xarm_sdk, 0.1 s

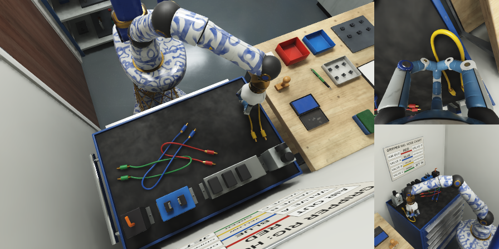R 522 279 17, 1 -1 -100, 93 38 1, 0, tips 0 -6 133, 6 4 134, -5 4 134. Base. Camera 767 -82 786, -33 13 -94, 40 92 -1
arm.set_servo_cartesian([522.1, 279.0, 17.2, 179.6, 0.5, 112.1])
arm.set_gripper_position(0)
arm.move_thumb(0.0, -5.6, 133.4)
arm.move_index(6.0, 4.0, 133.9)
arm.move_middle(-5.2, 4.2, 134.4)
base.move(0.0, 0.0, 0.0)

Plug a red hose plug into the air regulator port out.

arm.set_servo_cartesian([521.8, 279.1, 19.0, 179.7, 0.5, 112.0])
arm.move_thumb(0.0, -3.6, 131.5)
arm.move_index(2.0, 1.0, 130.9)
arm.move_middle(-1.5, 1.3, 131.1)
base.move(0.1, 0.0, 0.0)
